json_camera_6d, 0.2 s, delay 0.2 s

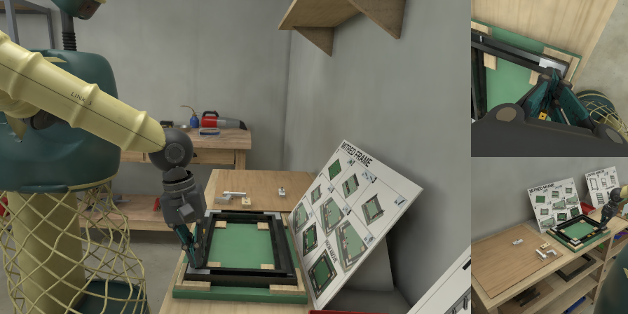R -83 206 649, 18 95 24, -98 17 7, 0. Camera 1294, 3 -97 -25
{"arm": {"position": [-0.083, 0.206, 0.649], "rotation": [-0.027, 0.253, -0.967, -0.983, 0.169, 0.071], "gripper": 0.000}}

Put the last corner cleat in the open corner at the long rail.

{"arm": {"position": [-0.074, 0.153, 0.723], "rotation": [-0.058, 0.249, -0.967, -0.987, 0.131, 0.093], "gripper": 0.015}}
